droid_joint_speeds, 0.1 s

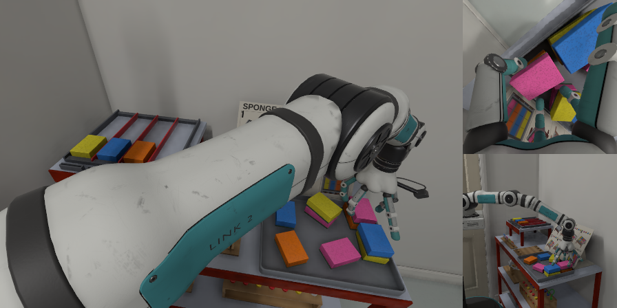R joints 36 77 39 -4 68 -134, 634 -435 72, -9 -1 -100, -16 99 0, 80, tips 0 -48 147, 113 -37 129, 28 39 147, -28 39 147, -113 -37 129. Torso joints 759. Base. Camera 99 -156 596, 76 20 -62, 29 -96 5

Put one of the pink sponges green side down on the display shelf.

[0.00, 0.06, -0.05, 0.00, -0.01, 0.00, 0.49, 0.000, 0.000, 0.000, 0.000, 0.000, 0.000, 0.000, 0.000, 0.000, 0.000, 0.000, 0.000, 0.000, 0.000, 0.000, 0.001, 0.000, 0.000, 0.00]
